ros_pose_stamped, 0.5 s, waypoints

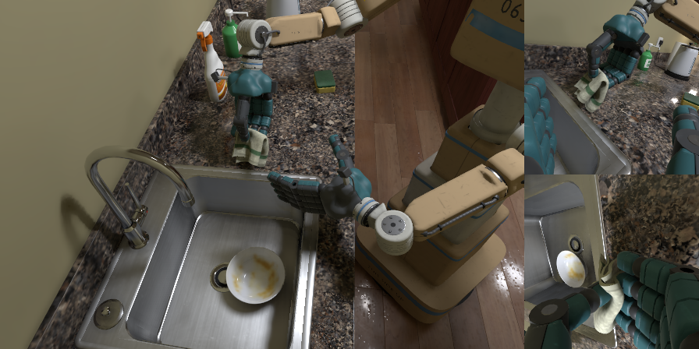R 632 -397 964, 41 30 -87, -69 -52 -50, 4, tips 0 -13 178, 43 17 182, 14 17 182, -14 17 182, -43 17 182. L 592 -168 991, 0 -99 -11, -97 -2 23, 156, tips 0 97 180, 43 -93 183, 14 -93 183, -14 -93 183, -43 -93 183. Camera 974 258 1650, -32 -56 -77, -81 58 -8
right_pose: {position: {x: 0.6320, y: -0.3966, z: 0.9638}, orientation: {x: -0.864, y: 0.431, z: -0.119, w: 0.231}}
right_gripper: {position: 0.0037}
right_thumb: {thumb_x: 0.0000, thumb_y: -0.0125, thumb_z: 0.1777}
right_index: {index_x: 0.0427, index_y: 0.0170, index_z: 0.1824}
right_middle: {middle_x: 0.0142, middle_y: 0.0170, middle_z: 0.1824}
right_ring: {ring_x: -0.0142, ring_y: 0.0170, ring_z: 0.1824}
right_little: {little_x: -0.0427, little_y: 0.0170, little_z: 0.1824}
left_pose: {position: {x: 0.5915, y: -0.1682, z: 0.9909}, orientation: {x: 0.582, y: -0.464, z: 0.414, w: 0.524}}
left_gripper: {position: 0.1564}
left_thumb: {thumb_x: 0.0000, thumb_y: 0.0966, thumb_z: 0.1802}
left_index: {index_x: 0.0427, index_y: -0.0934, index_z: 0.1834}
left_middle: {middle_x: 0.0142, middle_y: -0.0934, middle_z: 0.1834}
left_ring: {ring_x: -0.0142, ring_y: -0.0934, ring_z: 0.1834}
left_little: {little_x: -0.0427, little_y: -0.0934, little_z: 0.1834}

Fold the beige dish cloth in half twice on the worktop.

right_pose: {position: {x: 0.6140, y: -0.4097, z: 0.9553}, orientation: {x: -0.863, y: 0.432, z: -0.119, w: 0.232}}
right_gripper: {position: 0.0000}
right_thumb: {thumb_x: 0.0000, thumb_y: 0.0014, thumb_z: 0.1711}
right_index: {index_x: 0.0427, index_y: 0.0110, index_z: 0.1803}
right_middle: {middle_x: 0.0142, middle_y: 0.0110, middle_z: 0.1804}
right_ring: {ring_x: -0.0142, ring_y: 0.0110, ring_z: 0.1804}
right_little: {little_x: -0.0427, little_y: 0.0109, little_z: 0.1803}
